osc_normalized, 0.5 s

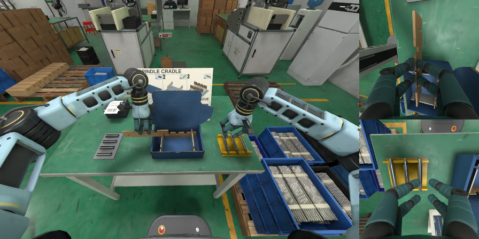R 457 -235 117, 0 0 -100, -1 100 0, 16, tips 19 -5 130, 19 27 131, -19 27 131, -19 -5 129. L 460 150 131, -25 1 -97, 97 1 -25, 0, tips 19 2 129, 19 -13 132, -19 -13 132, -19 3 126. Base. Head 0 47. Camera 134 0 552, 68 0 -73, 0 -100 0

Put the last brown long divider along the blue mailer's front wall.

[0.000, -0.002, -0.001, 0.000, 0.000, 0.000, 0.71, 0.000, 0.000, 0.000, 0.000, 0.000, 0.000, 0.000, 0.000, 0.000, 0.000, 0.000, 0.000, -0.137, -0.636, -0.049, 0.000, 0.000, 0.000, 0.99, 0.000, 0.000, 0.000, 0.000, 0.000, 0.000, 0.000, 0.000, 0.000, 0.000, 0.000, 0.000, 0.000, 0.000, 0.000, 0.000, 0.000]
